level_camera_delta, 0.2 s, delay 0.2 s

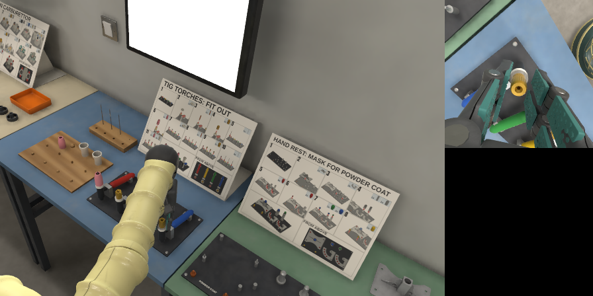R -89 908 727, 0 100 -1, -100 0 -2, 28. Base. Camera 1026, 6 64 76, 100 -10 0

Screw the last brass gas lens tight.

R500500500500498500497 B500500500
